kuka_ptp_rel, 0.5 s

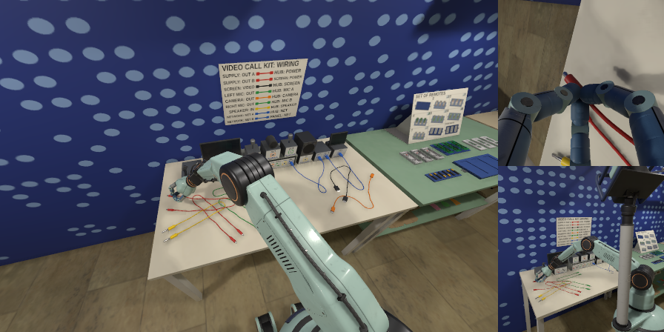R joints -23 59 66 -114 -35 -102, 615 425 63, 21 69 -69, -23 -65 -72, 1, tips 0 -9 147, 8 3 143, -8 3 143. Torso joints 277. Base. Head -14 44. Camera 53 190 731, 70 -17 -69, -24 -97 0

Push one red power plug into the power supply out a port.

PTP_REL {A1 -5.51, A2 -7.29, A3 13.66, A4 13.28, A5 27.96, A6 14.45}
GRIP(0.0)
